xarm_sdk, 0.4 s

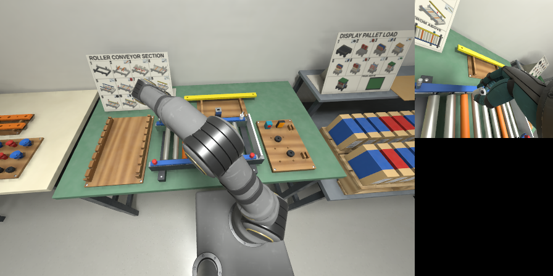R 484 253 979, -1 0 -100, 76 -65 0, 12, tips 13 28 104, 21 52 105, 5 53 105. Base. Camera 11 154 1465, 57 -4 -82, -7 -100 0
arm.set_servo_cartesian([483.5, 253.0, 979.5, -179.7, 0.6, 49.1])
arm.set_gripper_position(127)
arm.move_thumb(13.2, 27.6, 103.9)
arm.move_index(20.5, 52.0, 105.1)
arm.move_middle(5.1, 52.5, 105.2)
base.move(0.0, 0.0, 0.0)

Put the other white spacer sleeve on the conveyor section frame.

arm.set_servo_cartesian([516.8, 348.2, 964.3, -179.9, 0.0, 59.7])
arm.set_gripper_position(6)
arm.move_thumb(14.2, 39.7, 99.5)
arm.move_index(19.4, 46.4, 103.1)
arm.move_middle(5.5, 46.0, 102.2)
